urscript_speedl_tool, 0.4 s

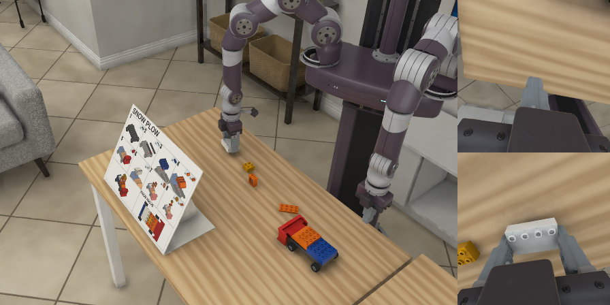R 24 1123 1421, 0 100 0, -40 0 91, 63. L 441 1069 994, 0 100 0, -63 0 78, 0. Base. Camera 1159, 1 63 77, 100 -1 0

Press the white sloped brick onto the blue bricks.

speedl(in_tool([-0.022, -0.237, -0.065, -0.01, 0.01, 0.53]), a=5) # right
rq_move(116) # right
speedl(in_tool([0.000, 0.000, 0.000, 0.00, 0.00, 0.00]), a=5) # left
rq_move(255) # left
set_base([0.000, 0.000, 0.000])
